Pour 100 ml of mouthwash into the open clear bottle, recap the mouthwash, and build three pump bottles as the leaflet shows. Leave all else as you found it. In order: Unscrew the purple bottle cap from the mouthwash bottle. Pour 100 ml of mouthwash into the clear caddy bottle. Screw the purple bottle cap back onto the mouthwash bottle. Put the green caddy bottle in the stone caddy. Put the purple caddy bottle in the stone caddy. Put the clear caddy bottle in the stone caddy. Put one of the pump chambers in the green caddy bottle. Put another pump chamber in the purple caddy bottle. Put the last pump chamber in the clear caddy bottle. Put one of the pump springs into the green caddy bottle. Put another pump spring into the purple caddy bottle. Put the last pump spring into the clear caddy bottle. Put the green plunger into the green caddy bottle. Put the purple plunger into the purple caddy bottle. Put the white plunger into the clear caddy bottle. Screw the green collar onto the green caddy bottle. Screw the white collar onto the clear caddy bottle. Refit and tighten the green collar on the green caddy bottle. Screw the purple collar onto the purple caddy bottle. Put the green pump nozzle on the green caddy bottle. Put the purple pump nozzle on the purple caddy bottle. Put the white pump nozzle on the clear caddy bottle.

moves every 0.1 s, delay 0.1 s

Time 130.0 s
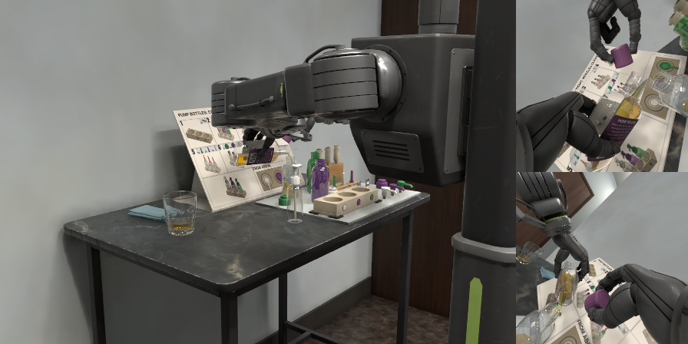C512 R522550639436576490425436487027t514520604i520559605m506560605r492536547l482535543e618530595 L498559619456584533523546414039t515489605i518437606m503439606r489441602l477444592e488520517

hold
hold
L501498498
L501498498500500501500
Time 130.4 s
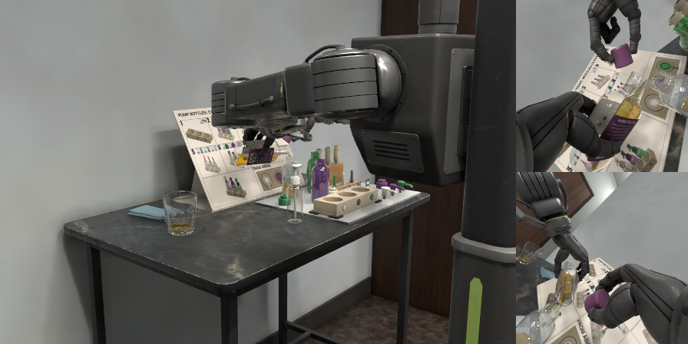C512 R522550639436576490425436487027t514520604i520559605m506560605r492536547l482535543e618530595 L498559619456584533523546414039t515489605i518437606m503439606r489441602l477444592e489520517

hold
hold
hold
hold
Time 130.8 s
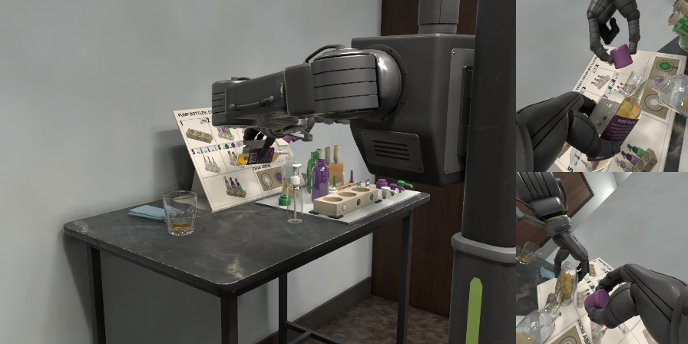C512 R522550639436576490425436487027t514520604i520559605m506560605r492536547l482535543e618530595 L498559619456583532523546414039t515489605i518437606m503439606r489441602l477444592e489519517

hold
hold
hold
hold
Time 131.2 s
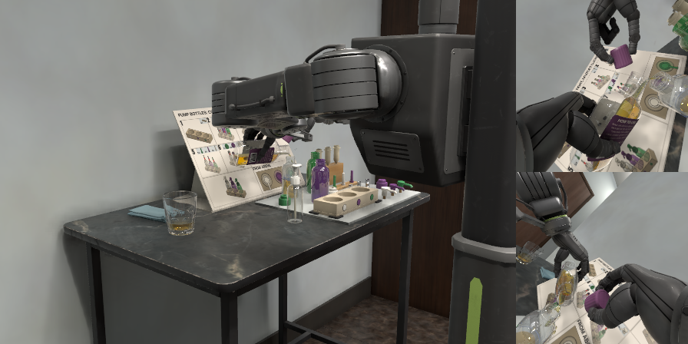C512 R522550639436576490425436487027t514520604i520559605m506560605r492536547l482535543e618530595 L498559619456583532523546414039t515489605i518437606m503439606r489441602l477444592e489519517

hold
hold
L500498498
hold
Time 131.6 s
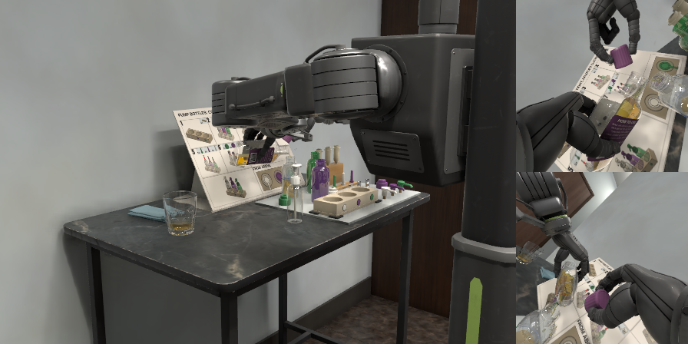C512 R522550639436576490425436487027t514520604i520559605m506560605r492536547l482535543e618530595 L498559619456583532523546414039t515489605i518437606m503439606r489441602l477444592e489519517

L500498499500500501500
L500498499
hold
hold
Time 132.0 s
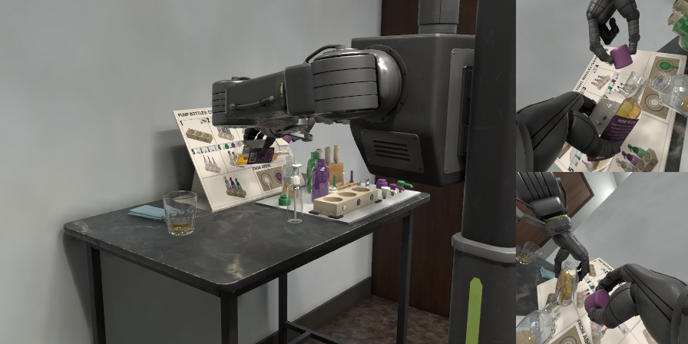C512 R522550639436576490425436487027t514520604i520559605m506560605r492536547l482535543e618530595 L498559619455583532523546414039t515489605i518437606m503439606r489441602l477444592e489519517

hold
hold
L500498498
hold
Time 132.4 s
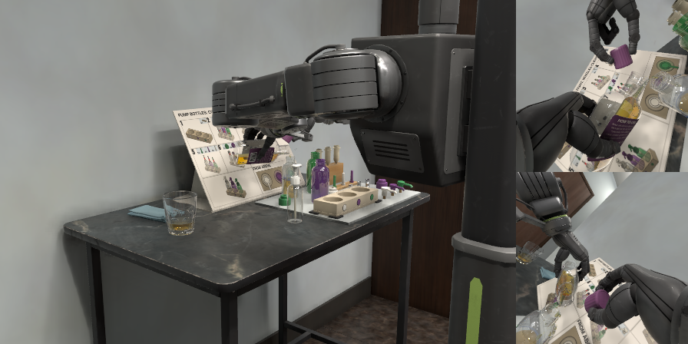C512 R522550639436576490425436487027t514520604i520559605m506560605r492536547l482535543e618530595 L498559619455583532523546414039t515489605i518437606m503439606r489441602l477444592e489519517

L500499498
L499502498501500496500
L498507498503500491500
L497512497505500485500
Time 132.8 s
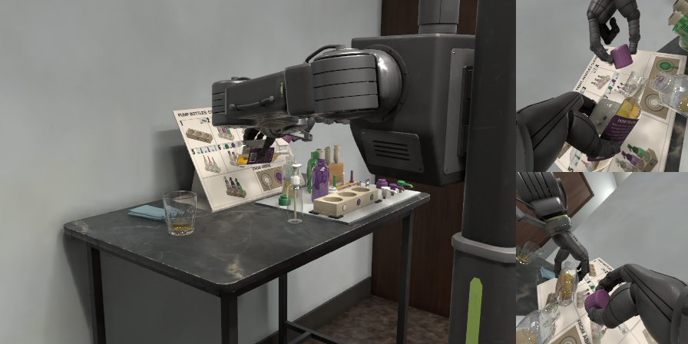C512 R522550639436576490425436487027t514520604i520559605m506560605r492536547l482535543e618530595 L498560619458584533524546414039t515489605i518437606m503439606r489441602l477444592e488520517

L497515497506500481500
L497514497507500479500e490516488
L499512498507500479500e492513490
L499507498506500485500
